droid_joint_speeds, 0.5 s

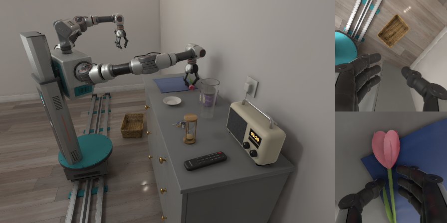R joints 111 52 -114 41 -76 95 31, 636 -582 841, 0 0 -100, -71 70 0, 20, tips 0 -20 145, 23 18 147, 0 18 146, -23 19 147. L joints 131 29 -127 67 -53 93 26, 612 238 973, 0 0 -100, 100 -1 0, 35, tips 0 27 145, 23 -26 146, 0 -26 146, -23 -26 146. Torso joints 445. Base. Camera -366 -1408 1375, 59 63 -51, 73 -69 0

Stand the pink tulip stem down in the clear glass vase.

[0.00, 0.00, 0.00, 0.00, 0.00, 0.00, 0.00, 0.95, 0.000, 0.018, 0.001, 0.000, -0.020, 0.001, 0.000, -0.014, 0.001, 0.000, -0.018, 0.000, 0.00, 0.00, 0.00, 0.00, 0.00, 0.00, 0.00, 0.71, 0.000, 0.000, 0.000, 0.000, 0.000, 0.000, 0.000, 0.000, 0.000, 0.000, 0.000, 0.000, 0.000, 0.000, 0.000, 0.000]
